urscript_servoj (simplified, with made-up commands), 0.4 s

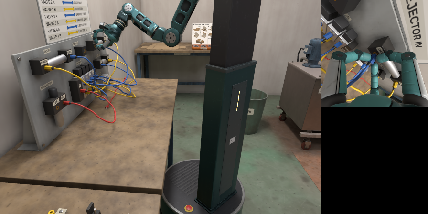R joints -36 18 107 38 -96 51, 464 376 1103, 60 55 -59, 80 -44 40, 18, tips 0 -18 137, 13 7 134, -16 9 136. Torso joints 825. Base. Camera -689 864 1290, 71 -56 -42, -63 -78 -2
servoj([-0.6239, 0.3115, 1.8683, 0.6546, -1.6779, 0.8838])
rq_move(224)
set_thumb([0.000, -0.018, 0.137])
set_index([0.013, 0.007, 0.134])
set_middle([-0.016, 0.009, 0.136])
set_torso([0.825])
set_base([0.000, 0.000, 0.0000])

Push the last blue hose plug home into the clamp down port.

servoj([-0.6224, 0.3036, 1.8771, 0.6545, -1.6750, 0.8791])
rq_move(221)
set_thumb([0.000, -0.019, 0.137])
set_index([0.016, 0.009, 0.137])
set_base([0.000, 0.000, -0.0003])
